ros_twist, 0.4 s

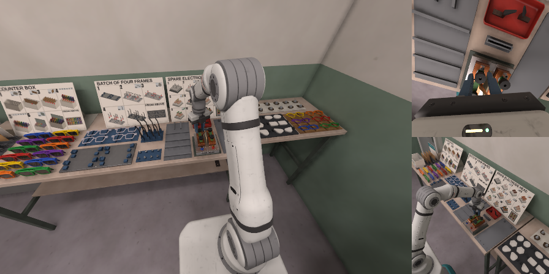R 597 72 91, -1 0 -100, 39 -92 -1, 31. Base. Camera 4 136 616, 70 -12 -70, -17 -99 0

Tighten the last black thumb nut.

twist: {linear: {x: 0.000, y: 0.000, z: 0.000}, angular: {x: 0.00, y: 0.00, z: 0.75}}
gripper: {position: 0.031}
cmd_vel: {linear: {x: 0.000, y: 0.000}, angular: {z: 0.000}}
